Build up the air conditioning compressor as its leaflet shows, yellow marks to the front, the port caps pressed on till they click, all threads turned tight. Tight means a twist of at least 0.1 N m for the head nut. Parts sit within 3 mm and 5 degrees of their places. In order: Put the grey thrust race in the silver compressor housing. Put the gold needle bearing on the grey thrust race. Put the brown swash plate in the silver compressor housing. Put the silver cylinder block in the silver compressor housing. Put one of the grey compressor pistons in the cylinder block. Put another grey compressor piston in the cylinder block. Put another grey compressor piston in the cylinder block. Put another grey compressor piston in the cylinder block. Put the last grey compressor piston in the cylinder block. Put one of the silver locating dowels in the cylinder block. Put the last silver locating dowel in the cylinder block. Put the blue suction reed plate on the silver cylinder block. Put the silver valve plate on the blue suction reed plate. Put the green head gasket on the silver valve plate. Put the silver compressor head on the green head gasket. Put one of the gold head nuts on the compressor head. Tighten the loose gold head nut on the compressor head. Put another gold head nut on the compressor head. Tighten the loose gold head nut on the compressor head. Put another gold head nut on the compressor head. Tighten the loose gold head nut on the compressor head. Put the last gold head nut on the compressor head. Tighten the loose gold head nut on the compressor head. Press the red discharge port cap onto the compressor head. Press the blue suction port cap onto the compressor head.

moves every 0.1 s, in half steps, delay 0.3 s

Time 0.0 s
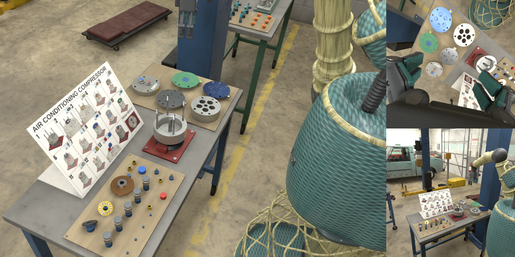C542 R507654555500600500490500400112e590559475

hold
R500496500
R500490500e500490500
R500482500e500480500
R499474498e500472500
R501466497e500466500
R502456499e502460499
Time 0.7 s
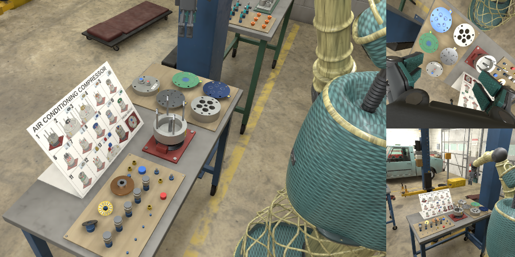C542 R507652555500600500490500400112e590558475

R500450500e502458499
R500450500e502458499
R500456500e500460500
R500460500e500460500
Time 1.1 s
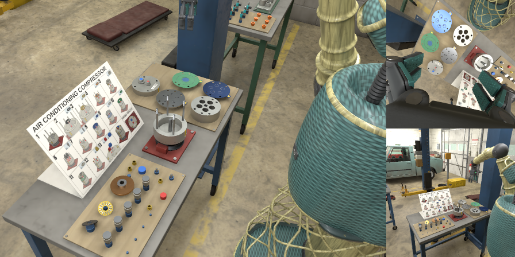C542 R507643555500600500490500400112e590550475

R499460498e500460500
R499458498e500460500
R502460499e500460500
R502460499e500460500
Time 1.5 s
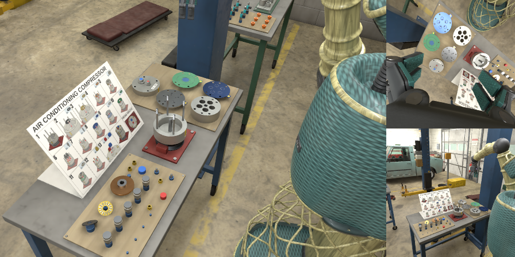C542 R507633555500600500490500400112e590539475

R500462500e500460500
R500462500e498460501
R499460498e500460500
R499460498e500460500
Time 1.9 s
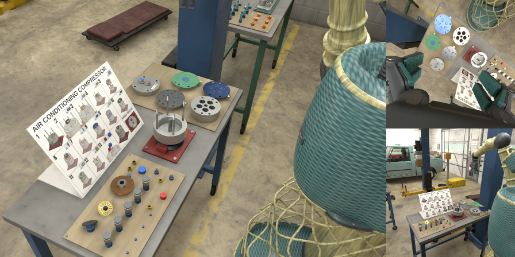C542 R507624555500600500490500400112e590530475

R500458500e500460500
R500460500e500460500
R502460499e500460500
R502458499e500460500
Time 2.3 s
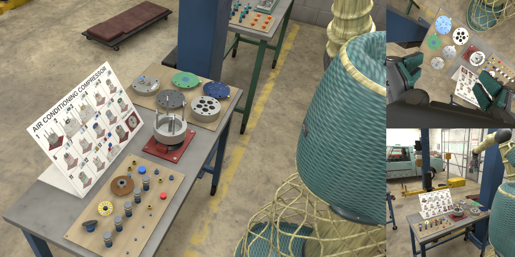C542 R507615555500600500490500400112e590521475

R500460500e500460500
R499464498e498460501
R499460498e500458500
R500458500e500458500
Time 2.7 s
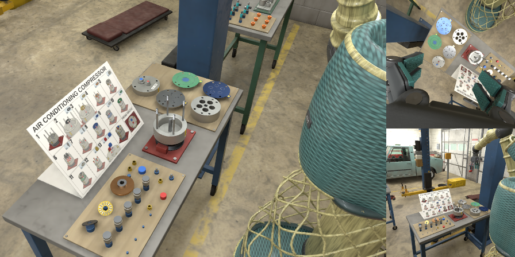C542 R507607555500600500490500400112e590514475

R500456500e500458500
R502458499e500458500
R502458499e500458500
R499462498e498460501
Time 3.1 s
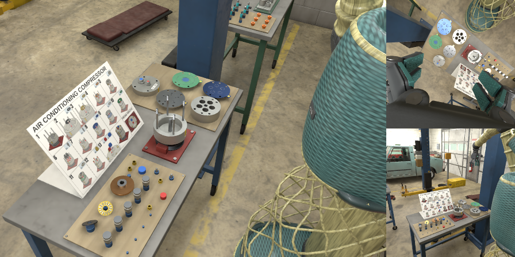C542 R507598555500600500490500400112e590505475

R499470498e496462501
R500480500e496472501
R500488500e498486501
hold
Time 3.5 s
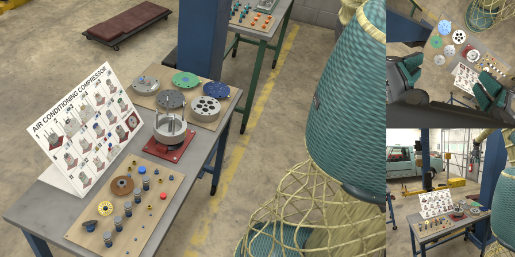C542 R507589555500600500490500400112e590496475

hold
hold
Re511494513
Re520488527
hold
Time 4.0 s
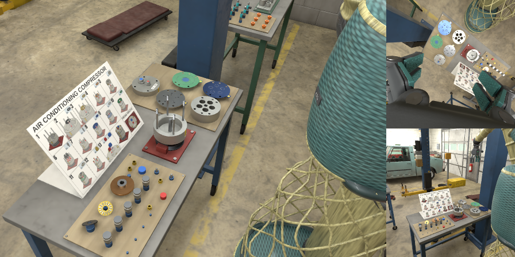C542 R507587555500600500490500400112e590492475

hold
hold
hold
hold
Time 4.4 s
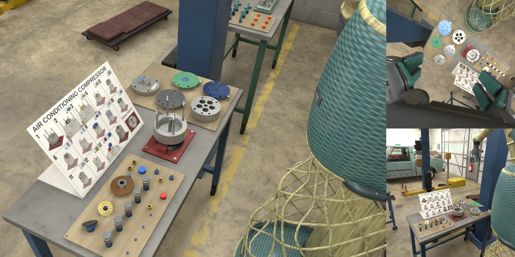C542 R507587555500600500490500400112e592491479

hold
B500500501
B500500509
B500500521
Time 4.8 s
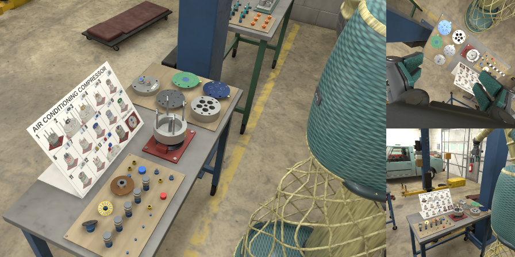C542 R507587555500600500490500400112e592491479

B500500527
B500500522
hold
hold
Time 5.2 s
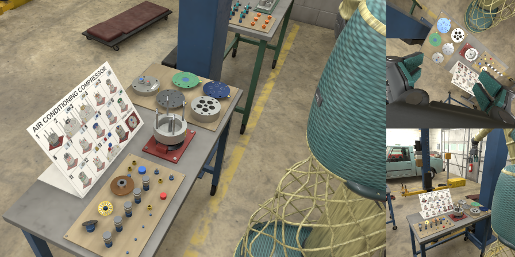C542 R502587549500600500494500400112e591491477

hold
hold
hold
hold
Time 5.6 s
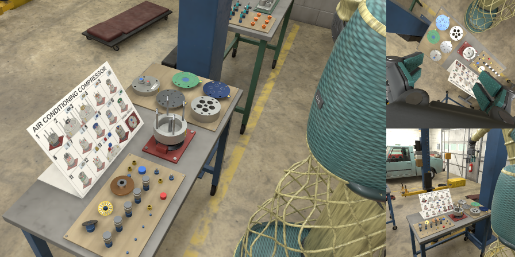C542 R499587545500600500497500400112e590491474

hold
hold
hold
hold
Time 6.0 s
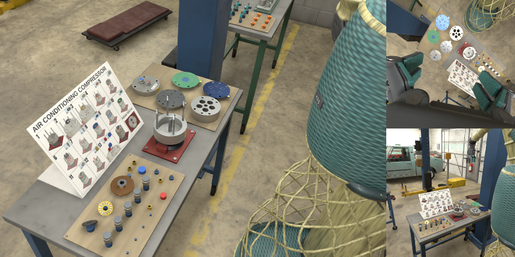C542 R499587544500600500497500400112e590491474

hold
R495504495
R485510492501500502500
R474520486499500504500
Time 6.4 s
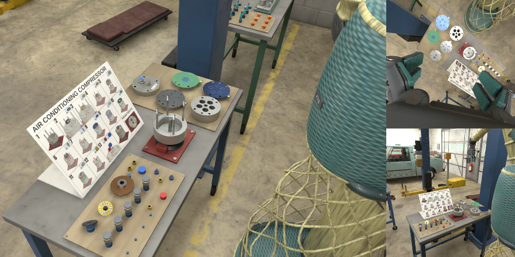C542 R499587544500600500497500400112e590491475

R461530477500500506500
R449538472498500509500
R441546464499502511500
R432554456497502511500e466512511
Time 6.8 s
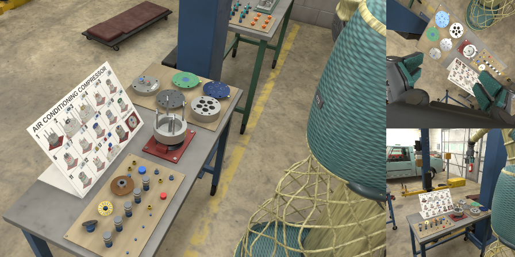C542 R494592541497600500497500400112e586492475

R426562449495502514500e463514518
R420570441494504516500e459518515
R417578431492506517500e452524513
R412584420490508517500e448526514
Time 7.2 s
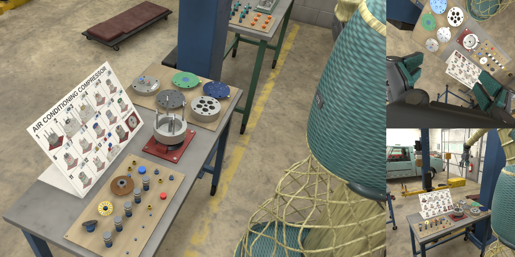C542 R481601534490600498496498400112e581494476

R412588412488510518500e446530516
R415592405487514520500e444532517
R419596399484516519500e443536519
R425598392482518519500e440540522
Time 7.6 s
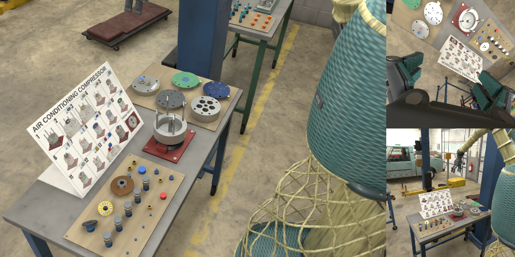C542 R462619518479598493491491401112e569500478

R430600386480522518500e440544522
R438600384479526516500e438548523
R449598385479530516500e439550527
R457596385479534514500e438554531
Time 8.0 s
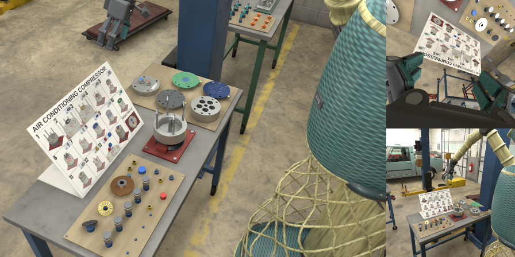C542 R445641496466593486480478404112e556509480

R469592390478536510500e438558533
R480592394477538506500e440564533
R490588399476542504500e441568534
R499584405478544502500e443570536
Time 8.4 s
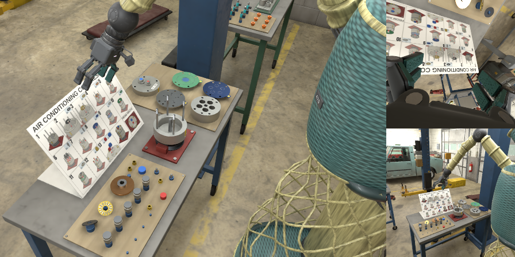C542 R433665468453586482459460418112e539524483

R509578411481546499500e443572536
R515572417482546494500e448574537
R519566423483546492500e451578534
R518558429485546492500e455578526
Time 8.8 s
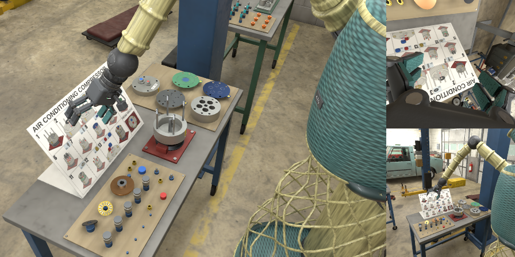C542 R432682449447583485438450440112e529535486

R519550433487546489500e459576517
R518542435486544487500e465574509
R514534436488542485500e470570504
R513526441489540482500e473568501
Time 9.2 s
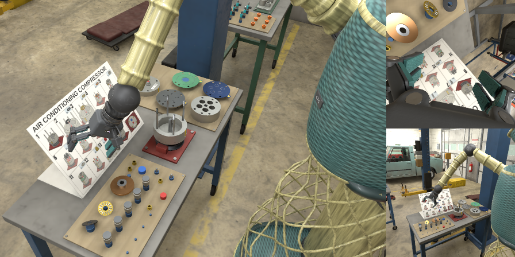C542 R436696433449586494419449472112e519551491

R513522447491538482500e477564500
R516520450490536480500e479566497
R517514454490534478500e483558498
R518510458492530477500e485556498
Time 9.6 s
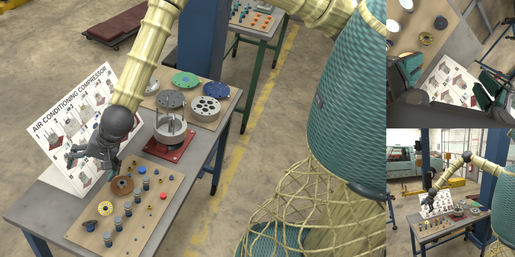C542 R439703419459591502409459504112e512567492

R516508460492526479500e486554495
R517506464492524479500e491544498
R519504470492522479500e491542496
R518504474495518481500e494538500
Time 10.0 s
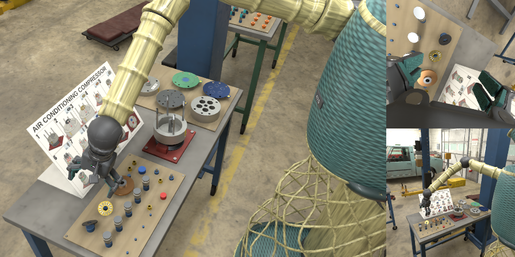C542 R443706409476597504407476529112e508580492

R515502479495514483500e496530499
R512500482494512487500e496524501
R510500485495508489500
R510500489498506492500
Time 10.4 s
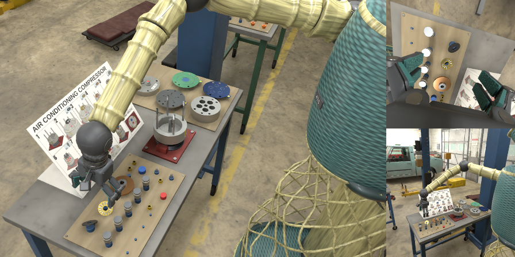C542 R447707403492600502411492545112e506590491

R505498495499504496500
hold
hold
R492512502496494501460
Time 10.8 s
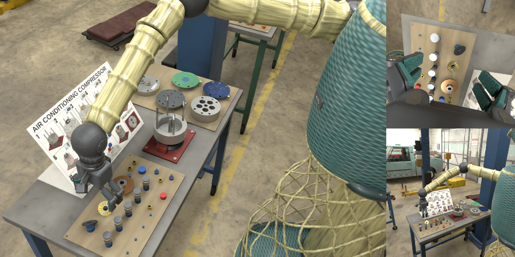C542 R449707400499600500414499550112e506594491

R486526504491484505460
R481540507478466510460
R475544507466448513462
R473540509461444510500
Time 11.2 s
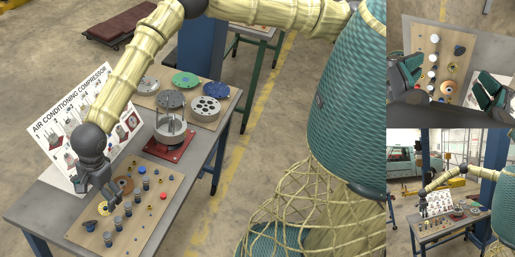C542 R448710400499600497411500546094e505597493

R475540509460446506500
R475538509462448504500
R475538509463450500500
R475532509466454497500
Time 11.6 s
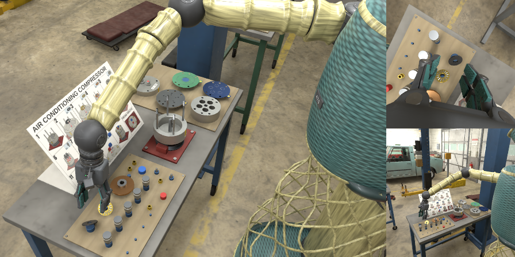C542 R443718401498596473401501512056e505609505

R481524507475466498500
R490514503483480498500
R498504501491490498500
R500500500
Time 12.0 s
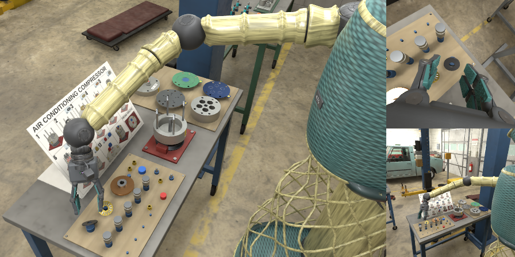C542 R438725403513586451403501475056e508634514

hold
hold
R500512494500502500500
R503522487498504501500
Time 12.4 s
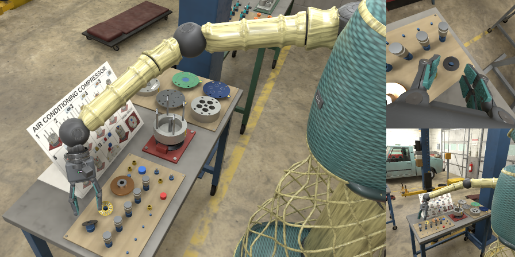C542 R437726403518583447405500469056e509641513

R507534481498506501500
R506538478498508499500
R505532480
R504522484
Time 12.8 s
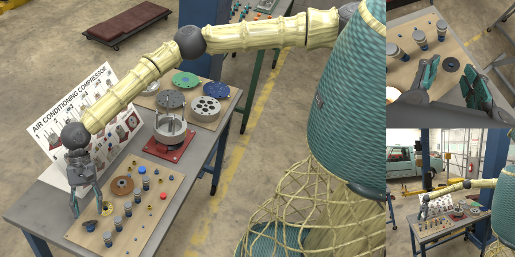C542 R437729402516582446404500471056e509642512

hold
hold
hold
R500500500
